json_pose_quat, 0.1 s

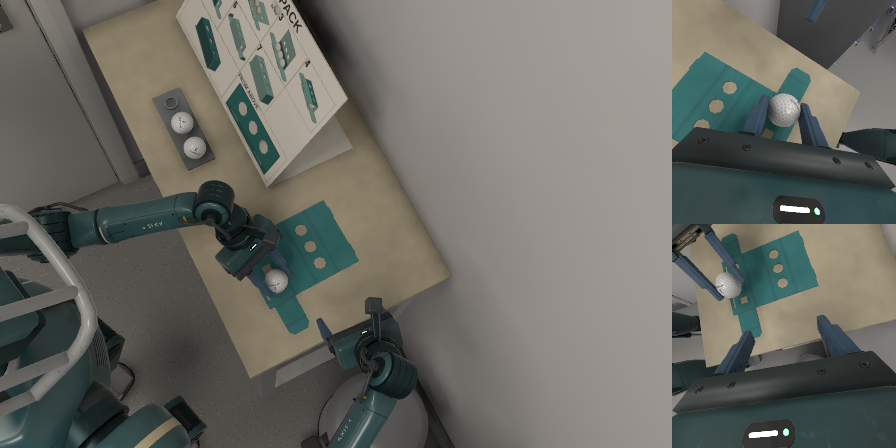R 459 -264 87, 25 59 -77, 92 -39 -1, 88. L 423 -124 53, 2 -68 -73, -100 -3 0, 41. Base. Camera 181 -340 1478, 27 14 -95, 68 -73 8
{"right": {"position": [0.459, -0.264, 0.087], "rotation": [0.189, -0.786, -0.517, -0.282], "gripper": 0.088}, "left": {"position": [0.423, -0.124, 0.053], "rotation": [0.257, 0.669, -0.647, 0.263], "gripper": 0.041}, "base": [0.000, 0.000, 0.000]}

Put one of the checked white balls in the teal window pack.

{"right": {"position": [0.460, -0.265, 0.087]}, "left": {"position": [0.423, -0.129, 0.034], "rotation": [0.254, 0.674, -0.641, 0.265], "gripper": 0.035}}
